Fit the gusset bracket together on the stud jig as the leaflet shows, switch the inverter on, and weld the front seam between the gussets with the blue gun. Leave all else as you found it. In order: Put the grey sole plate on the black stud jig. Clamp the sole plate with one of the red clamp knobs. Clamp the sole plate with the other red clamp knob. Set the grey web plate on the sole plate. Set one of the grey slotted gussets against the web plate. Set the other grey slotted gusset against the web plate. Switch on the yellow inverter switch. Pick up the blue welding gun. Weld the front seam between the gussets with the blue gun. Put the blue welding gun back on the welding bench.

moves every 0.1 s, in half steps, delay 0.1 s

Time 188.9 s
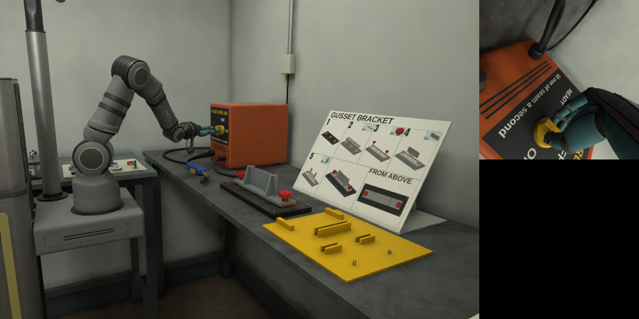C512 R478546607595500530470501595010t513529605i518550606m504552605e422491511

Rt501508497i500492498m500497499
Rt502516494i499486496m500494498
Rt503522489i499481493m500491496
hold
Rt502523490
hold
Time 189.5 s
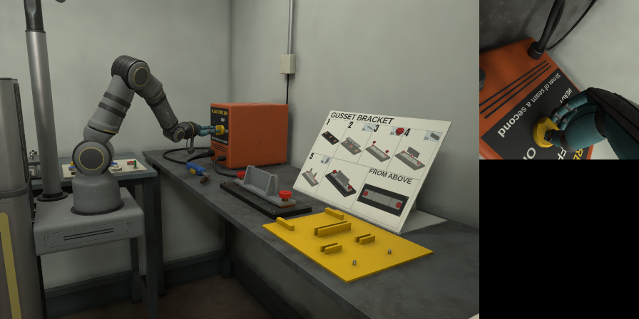C512 R478545607595500530470500595006t514530604i524548605m503549604e422491511

Rt501524489m501494498
hold
R501504496500500502500i492483493
R501502496512500508500
R502502498524500515500
R503502497542500526500t502524489i491482491
R503500497557500535500
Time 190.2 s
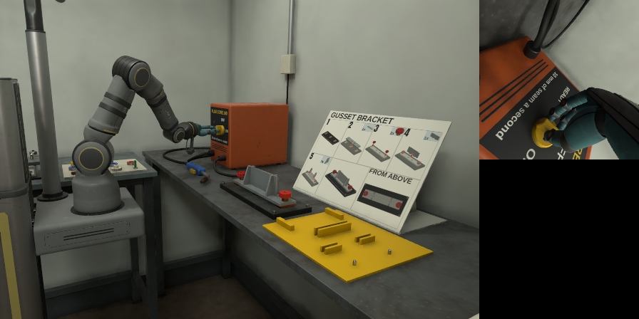C512 R478545608595501531470493595006t514530605i525547605m504549605e423492511

R502498498573500541500e560534501
R502496498582500546500t507524489i497485493m500491496
R501494496586502549500i498487494
R501494496586502549500
R501496496587502551500e564560513
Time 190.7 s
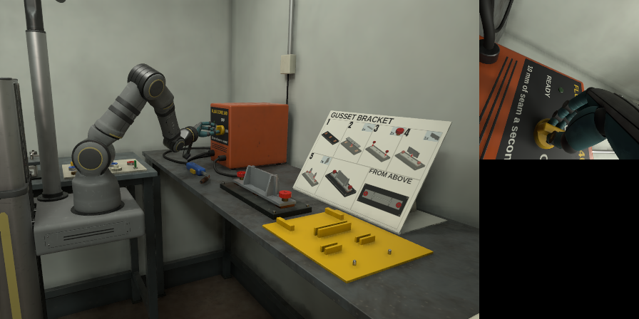C512 R478545608593514535481436575006t510530604i518546605m504551605e437501513

R501496496586500549500t509525489
R503496495586500549500
R503498495582500546500
R501498496575500543500
R501498496565500537500e534558515
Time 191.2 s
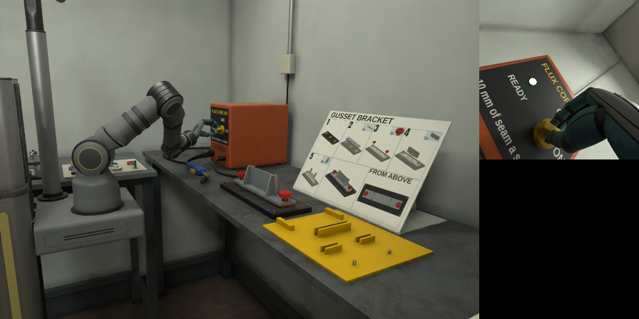C512 R478545608586520546511403523006t512530604i516547605m504550605e448514516

R501500496554502531500
R501500496542500524500
R502500498526500515500
R502500498
hold
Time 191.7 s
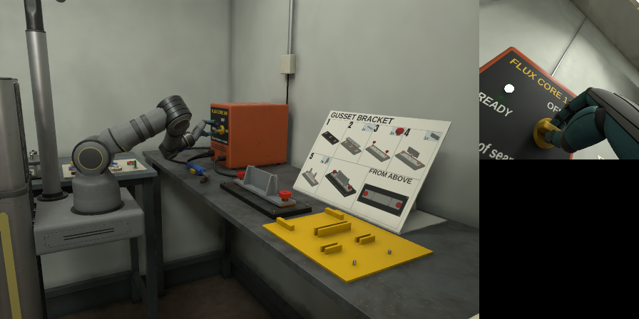C512 R478544608583520553529405490007t512529604i516547605m504550605e452521518

hold
Rt506520492i500490496m499493497
R500500498t502507498i500497499m500498499
Rt500499500i500501500m500501500
Ri500501500
Rt501498500i500502500m500502500
Rt501498500i500502500m500502500
Rt501494500i500506500m500506500
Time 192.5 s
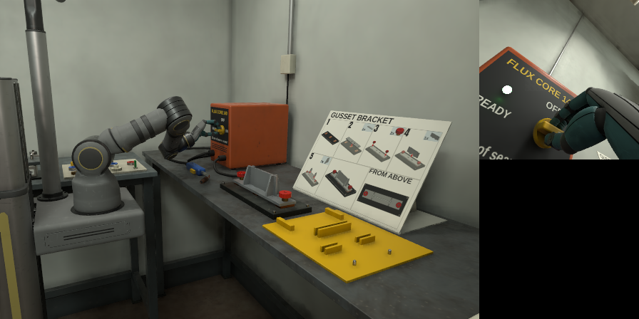C512 R478545608583520553529405489012t511527605i516550605m504553605e452521518

Rt501490500i500512500m500511500
Rt501486500i501516500m500515500
Rt501484500i501517500m499516500
Rt500483500i501517500m499517500
Rt500486500i501513500m499513500
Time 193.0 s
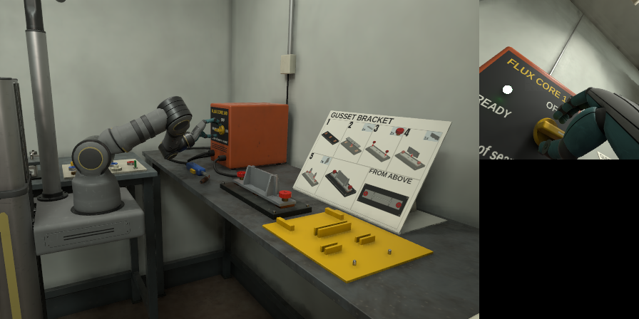C512 R478545608583520553529405490047t513510605i517569606m504571605e452521518

Rm500506500
hold
R497498497
R478494484498502500500i500501500
R457490471495502503500
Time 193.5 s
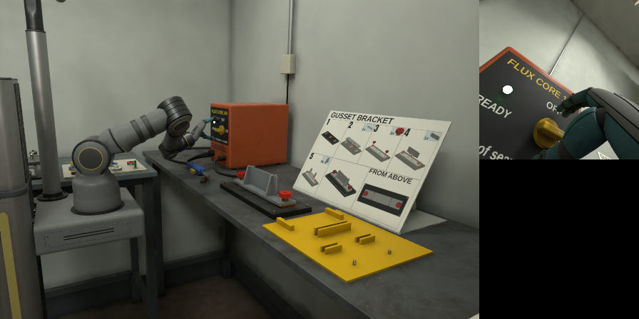C512 R477545607583520553529405490068t512499605i518579606m504580605e451521518

R444494459482506510500
R446500459465510518500
R459512464450516525500e488468472
R472520473439518530500e489476480
R482528482433520531500e492484490
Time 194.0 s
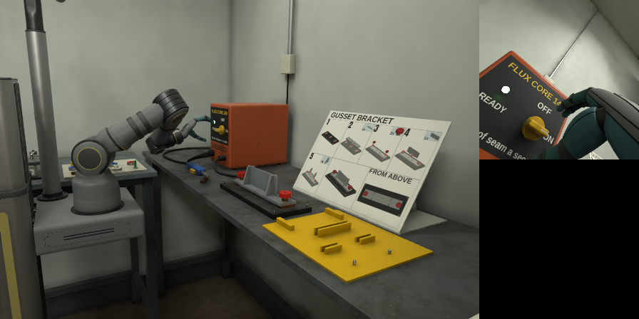C512 R467545600583538542539408507069t512499605i518580606m504580605e449514513

R487530487432520533500e492488500
R487532488432520533500e488488511
R487532488432520535500e476478520
R489532486432520533500e465468528
R490532484432522533500e460466533
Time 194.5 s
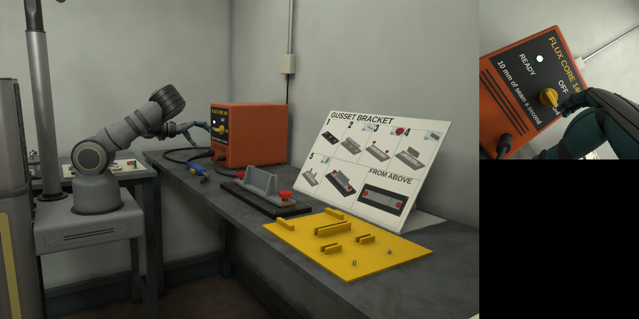C512 R464553596573568503562432540068t512499605i518580606m504580605e445510515

R490534484432522533500e460472540
R492536483434522535500e461482547
R491536486436520535500e462490551
R491534486437518532500e463498555
R491532488443516529500e464502553
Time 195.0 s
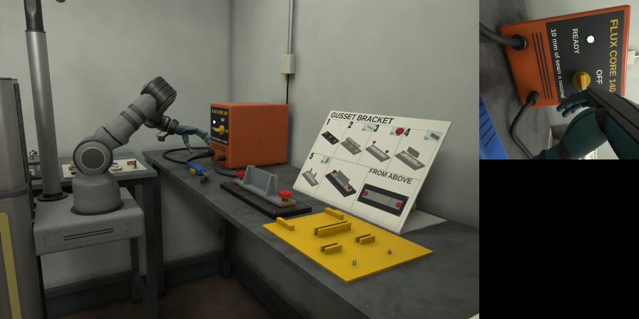C512 R461561591552574457581473552069t512499605i518580606m504580605e437507525

R494526489450514525500e466504550
R496520491462512521500e473506543
R496516493471510517500e484510532
R497510495482506510500
R499506496
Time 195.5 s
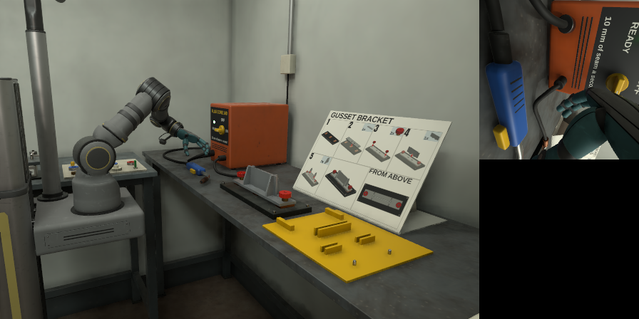C512 R459566588537564432587502549069t512499605i518580606m504580605e432508532

hold
hold
hold
R501520494
R501540487
R501562485
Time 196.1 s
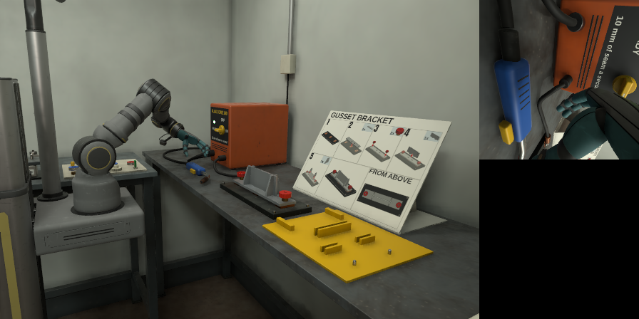C512 R459568587534562429588506548069t512499605i518580606m504580605e433509534

R500568490500502498500
R499562494
R499548496
R499528496
R502512498
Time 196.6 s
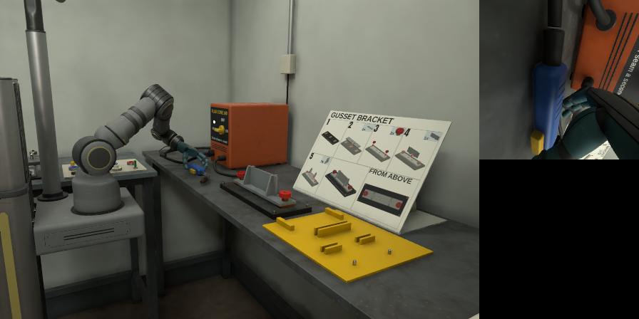C512 R459580586534561429588505547069t512499605i518580606m504580605e435513537

hold
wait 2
Rt500501500i500498500m500498500
Rt500503500i500496500m500495500
Ri500496500
Rt500503500i500496500m500495500
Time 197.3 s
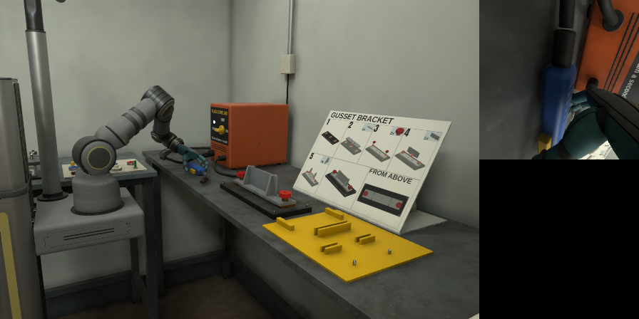C512 R459581586534561429588505547064t513501605i518577606m504577605e435514537

Rt500503500i500496500m500495500
Ri500496500m500495500
Rt500502500i500496500m500495500
Rt500502500i500496500m500495500
Rt500503500i500496500m500495500
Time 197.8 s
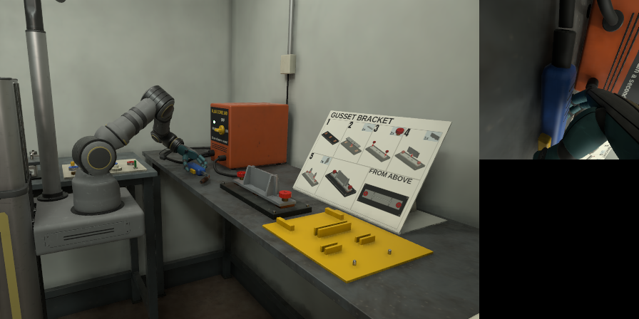C512 R459581586534561429588505547055t513504605i518572606m504570606e435514537

Ri500495500m500498500
Rt500502500i500495500m500500499
Rt500503500i500495500m500501500
Ri500501500
Rt500498500i500499500
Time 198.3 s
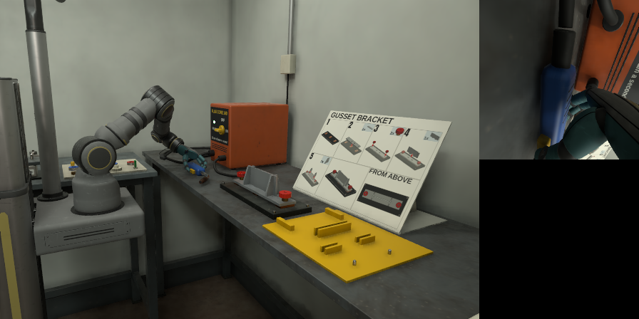C512 R459581586534561429588505547048t513507605i518567606m504568606e435514537

Rt501510499i500491499m500495499
Rt501523497i500483497m500491498
Rt502532492i499478494m500489497
Rt502528493
Rt502531491i499475493m500488497
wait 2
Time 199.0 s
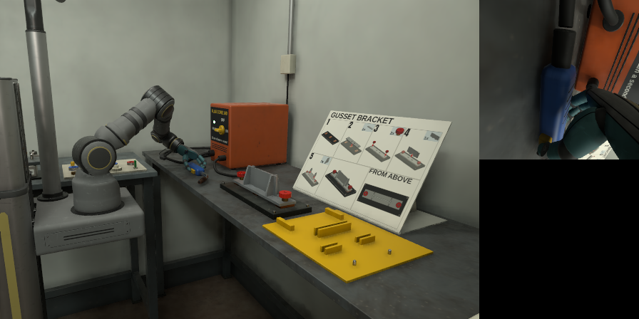C512 R459581586534561429588505547037t513513605i517562605m503563605e435514537

hold
hold
R503480493502502498500
R503460487503504495500
R505432478507508492500
R509414474508512490500e472446465
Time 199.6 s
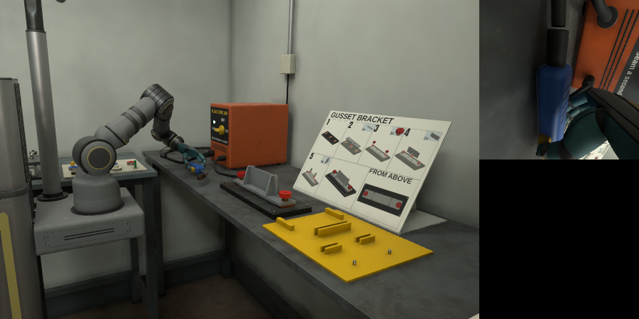C512 R459577584534561429589502545037t513512605i517562606m503562605e434511534

R513402464513518485500e465440461
R515398456516524480500
R518408449519528475500t501533490
R521422448521532473500e459456464
R523436448522532471500
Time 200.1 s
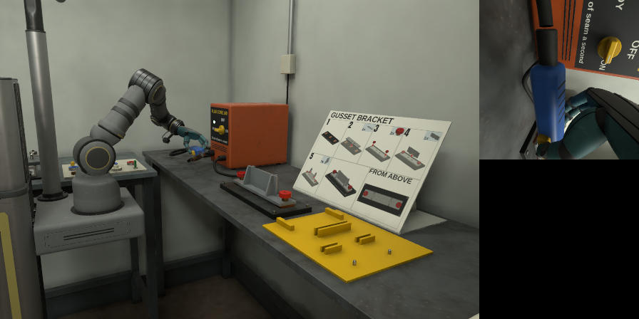C512 R462558576532565431594485529037t513512605i517562606m503562604e427499526

R524444450522532471500
R522446450522532471500
R520448453523534473500
R520448451523534473500
R519448449522532471500
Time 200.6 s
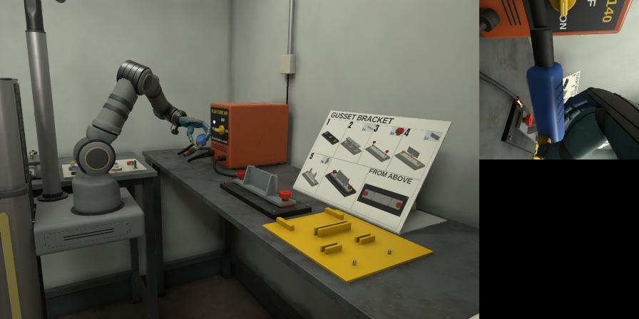C512 R467547566530570435593463502037t512511605i517561606m503562604e421494520

R519448447522532471500
R519450449522532471500
R520450451523534473500
R522452450523534473500i500479493m500491498
R522452450523532473500
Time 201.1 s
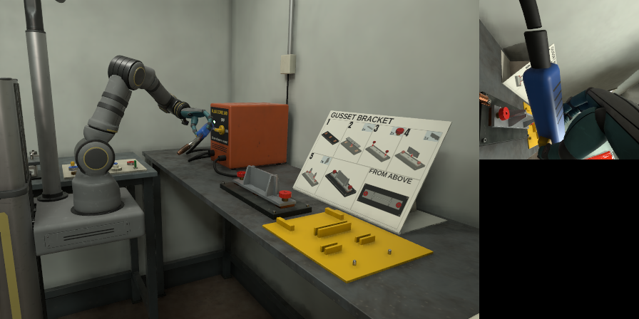C512 R471537555530574439580446474037t510511605i517561606m503562604e417491516

R521452448522532471500
R519452449522532471500
R518454451522534471500
R518456451522534471500t506533490i500479493
R518460451522532471500
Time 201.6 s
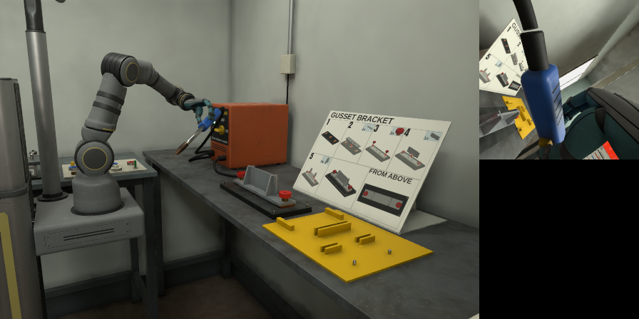C512 R475528545532577444559438448038t509511604i517560605m503562605e414489512

R520464451522532471500
R520468451523532473500t508534490
R520472453523534473500
R520474453523534473500
R519480455522534471500
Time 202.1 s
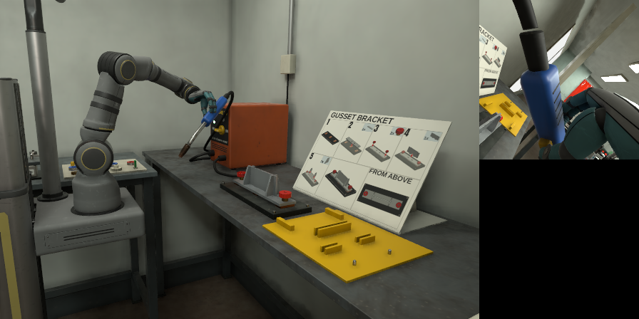C512 R479522535535578449531439427038t509511604i518560605m504562605e413488510

R519482455522532471500e498498498
R519484457522532471500t509534490e496498499
R519482457524532470500e496498501
R519482457524534470500
R519484455524534470500
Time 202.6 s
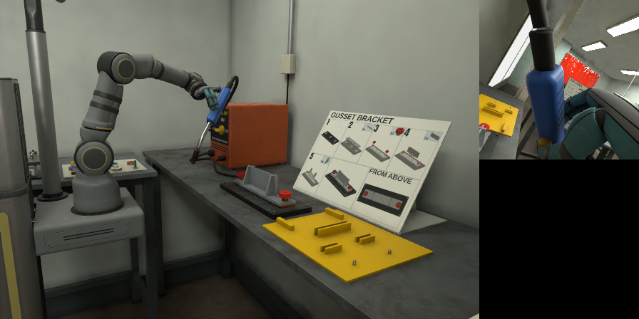C512 R483518526540578453500448414038t511511604i518560605m504561605e413488510

R519482455522534471500
R517482455523532473500
R517482455523532473500
R516484453525532472500t509534490
R516486453524532470500
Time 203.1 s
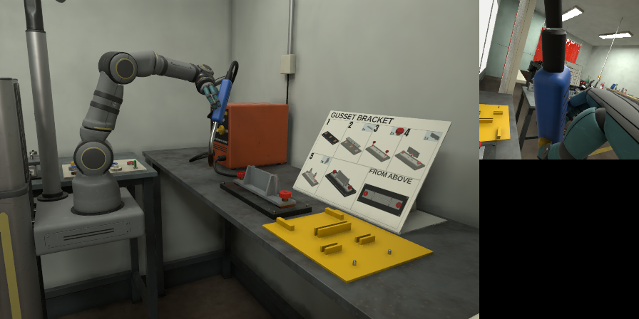C512 R486515518545577455473464411038t511511604i518560605m504561605e414488509

R517486455524532470500
R518488459520534469500
R519492465514534468500
R518504478503532469500
R516518490491528469500e522512526
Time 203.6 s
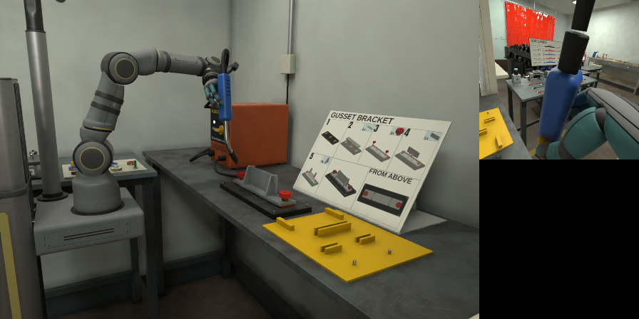C512 R491514509551571452444486419038t514511605i518561605m503561605e416489507

R513528505480524474500e518516545
R509534514473520477500e515520558
R506530519473516481500e512520557
R503524516479512486500t504535490e511518549
R502514510486506491500e505512532
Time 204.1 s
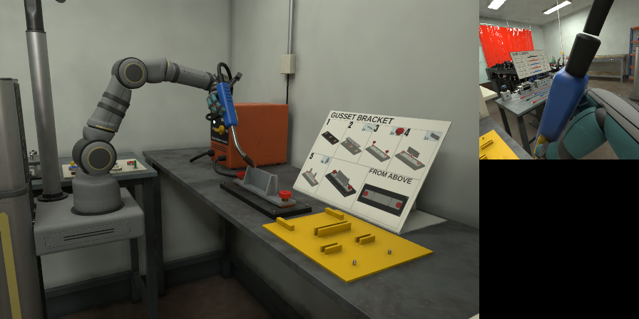C512 R493519510553553434430484430037t514511605i517561605m503561605e420492518

hold
hold
R500498498502500500500
hold
Rt505531491i499481494
